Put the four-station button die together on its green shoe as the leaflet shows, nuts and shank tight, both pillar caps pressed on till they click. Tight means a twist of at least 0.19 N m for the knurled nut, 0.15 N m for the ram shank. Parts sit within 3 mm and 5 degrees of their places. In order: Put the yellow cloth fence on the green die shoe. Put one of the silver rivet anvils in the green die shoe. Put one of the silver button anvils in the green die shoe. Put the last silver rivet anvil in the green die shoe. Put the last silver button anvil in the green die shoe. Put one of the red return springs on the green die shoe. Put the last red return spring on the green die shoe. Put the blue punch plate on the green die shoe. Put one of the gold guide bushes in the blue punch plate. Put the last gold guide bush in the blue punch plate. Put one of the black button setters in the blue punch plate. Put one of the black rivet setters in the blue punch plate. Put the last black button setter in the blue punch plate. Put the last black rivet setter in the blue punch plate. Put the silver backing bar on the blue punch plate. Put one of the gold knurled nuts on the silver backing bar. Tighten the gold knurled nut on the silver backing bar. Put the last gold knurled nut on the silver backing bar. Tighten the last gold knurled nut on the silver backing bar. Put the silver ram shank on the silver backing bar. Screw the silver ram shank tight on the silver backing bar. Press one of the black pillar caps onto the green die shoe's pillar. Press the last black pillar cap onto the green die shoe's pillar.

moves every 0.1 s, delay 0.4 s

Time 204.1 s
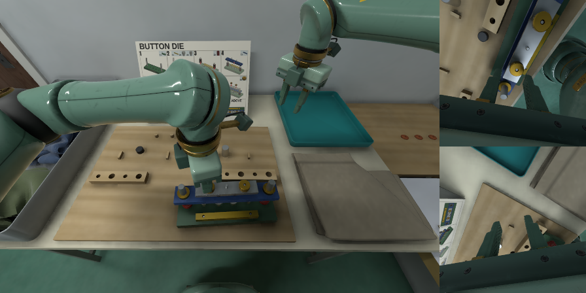C550 R550577352500600500568500426039e596517297 L491586298500600500527500404040e421545303 E500550

R438538485 L448505541500486500500
R438530484501498500500 L448511539501486501500
R443524486501498501500 L447519538501485501500
R458516491500498501500 L448528538500485501500
R474509495 L451533538500486500500
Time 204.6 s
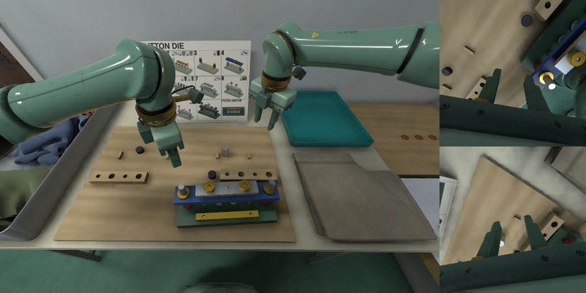C550 R531593348500600499569499428039e585525303 L469586315501600500547499412040e401548294 E500550

R488504498 L456532534501488500500
L463527528502490501500
L474519519501493501500
L485511512501495501500
L494504506
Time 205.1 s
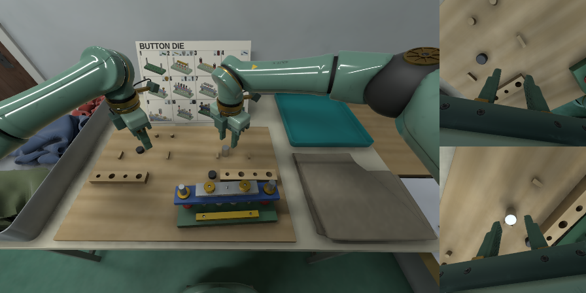C550 R506604342501600499572499430039e567533307 L442598336501600499568499427040e392556285 E500550

hold
hold
hold
hold
R500500500500495500500
